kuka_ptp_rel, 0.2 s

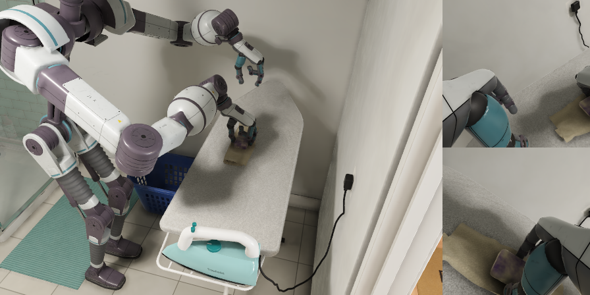R joints 84 21 -86 105 30 -87 84, 665 109 903, 0 0 -100, 100 0 0, 29, tips 21 24 153, 22 91 155, 9 56 80. L joints 55 57 -29 124 47 -88 44, 643 301 1069, 0 0 -100, -100 0 0, 27, tips 22 -25 153, 22 -91 154, 9 -54 93. Torso joints 513. Camera 911 -1093 1755, -22 78 -59, 96 27 1

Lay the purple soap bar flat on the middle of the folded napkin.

R: GRIP(36.9)
R: SET_thumb({thumb_x 0.0, thumb_y -13.5, thumb_z 1.1})
R: SET_index({index_x -1.0, index_y 14.1, index_z 1.7})
R: SET_middle({middle_x 0.0, middle_y -0.4, middle_z 7.2})
L: GRIP(27.1)
